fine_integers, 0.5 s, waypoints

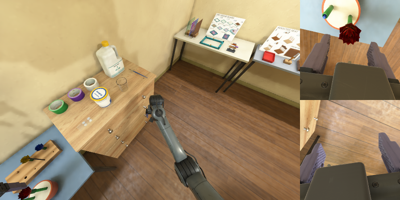R 545 0 904, 0 0 -100, 0 -100 0, 94. L 72 593 1003, 0 0 -100, 88 -48 0, 66. Base. Camera 230 6 1594, 55 5 -83, 9 -100 0
54493,25,90405,-31414,-1,0,9400,7203,59336,100266,27019,15998,-53,6619,0,0,0

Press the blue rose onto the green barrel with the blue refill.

54526,16,90426,-31416,0,-4,9400,15276,66412,102426,27008,15980,-73,6619,-2,3,1
